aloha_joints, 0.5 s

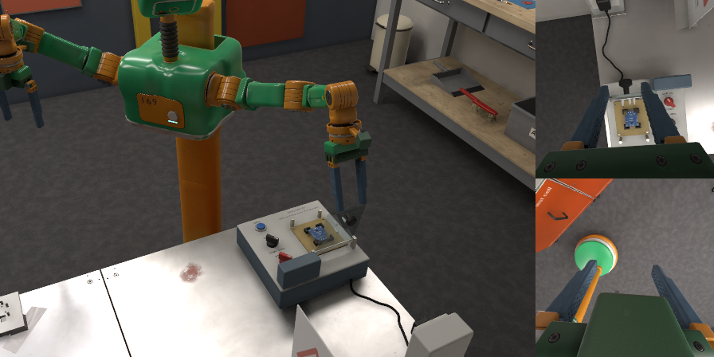R joints 137 49 -106 79 -63 115 -148, 347 -252 284, 0 0 -100, 0 -100 0, 80. L joints 138 68 -108 41 -105 99 9, 340 553 258, 26 27 -93, 69 -73 -2, 46. Torso joints 685. Camera 1234 626 986, -76 -22 -61, -31 95 4
[2.409, 1.191, -1.892, 0.715, -1.834, 1.720, 0.153, 0.58, 2.398, 0.847, -1.851, 1.383, -1.094, 2.012, -2.575, 1.00, 0.685]

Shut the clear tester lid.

[2.401, 1.197, -1.890, 0.722, -1.834, 1.707, 0.188, 0.58, 2.397, 0.847, -1.851, 1.382, -1.095, 2.012, -2.575, 1.00, 0.685]
